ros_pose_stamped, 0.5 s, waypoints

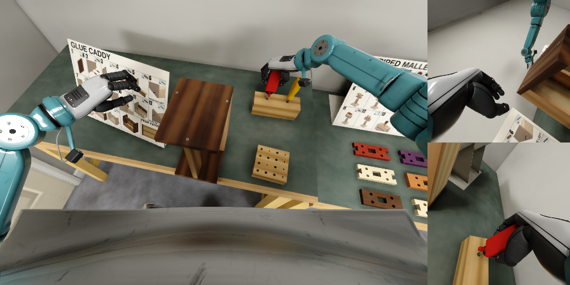R 615 -215 966, 8 1 -100, 66 75 6, 32, tips -4 23 121, 21 66 124, 6 75 126. L 423 207 1125, 63 -42 -65, -32 62 -72, 21, tips 15 -29 124, 21 -64 126, 4 -65 125. Base. Head 0 62. Camera 95 0 1479, 47 0 -88, 0 -100 0
right_pose: {position: {x: 0.6155, y: -0.2154, z: 0.9657}, orientation: {x: 0.353, y: 0.935, z: 0.018, w: 0.034}}
right_gripper: {position: 0.0322}
right_thumb: {thumb_x: -0.0039, thumb_y: 0.0232, thumb_z: 0.1210}
right_index: {index_x: 0.0208, index_y: 0.0663, index_z: 0.1244}
right_middle: {middle_x: 0.0065, middle_y: 0.0746, middle_z: 0.1257}
left_pose: {position: {x: 0.4230, y: 0.2074, z: 1.1246}, orientation: {x: -0.286, y: 0.862, z: -0.330, w: 0.257}}
left_gripper: {position: 0.0207}
left_thumb: {thumb_x: 0.0152, thumb_y: -0.0290, thumb_z: 0.1243}
left_index: {index_x: 0.0210, index_y: -0.0645, index_z: 0.1255}
left_middle: {middle_x: 0.0044, middle_y: -0.0650, middle_z: 0.1252}
base: {forward: 0.0000, left: 0.0000, turn_left: 0.000}
head: {pan: 0.000, tilt: 1.084}

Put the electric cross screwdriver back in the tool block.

right_pose: {position: {x: 0.6168, y: -0.2153, z: 0.9616}, orientation: {x: 0.353, y: 0.935, z: 0.013, w: 0.035}}
right_gripper: {position: 0.0177}
right_thumb: {thumb_x: 0.0152, thumb_y: 0.0686, thumb_z: 0.1029}
right_index: {index_x: 0.0198, index_y: 0.0403, index_z: 0.1134}
right_middle: {middle_x: 0.0057, middle_y: 0.0579, middle_z: 0.1198}
left_pose: {position: {x: 0.4229, y: 0.2072, z: 1.1247}, orientation: {x: -0.286, y: 0.862, z: -0.330, w: 0.257}}
left_gripper: {position: 0.0212}
left_thumb: {thumb_x: 0.0148, thumb_y: -0.0283, thumb_z: 0.1247}
left_index: {index_x: 0.0210, index_y: -0.0644, index_z: 0.1256}
left_middle: {middle_x: 0.0045, middle_y: -0.0648, middle_z: 0.1252}
base: {forward: 0.0001, left: 0.0001, turn_left: 0.000}
